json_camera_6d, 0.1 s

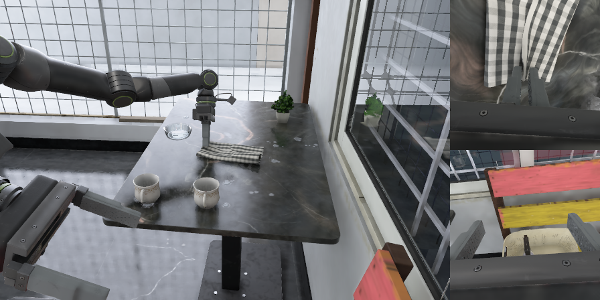R -125 115 417, 92 37 13, -6 47 -88, 110. L -64 -25 1239, -1 100 0, -10 0 -99, 9. Camera 1288, 1 -88 -47
{"right": {"position": [-0.125, 0.115, 0.417], "rotation": [0.385, -0.801, -0.458, -0.065, 0.472, -0.879], "gripper": 0.110}, "left": {"position": [-0.064, -0.025, 1.239], "rotation": [0.995, 0.007, -0.103, -0.103, 0.001, -0.995], "gripper": 0.009}}

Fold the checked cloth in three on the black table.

{"right": {"position": [-0.125, 0.115, 0.417], "rotation": [0.385, -0.801, -0.459, -0.064, 0.473, -0.879], "gripper": 0.110}, "left": {"position": [-0.064, -0.025, 1.239], "rotation": [0.995, 0.007, -0.103, -0.103, 0.001, -0.995], "gripper": 0.028}}
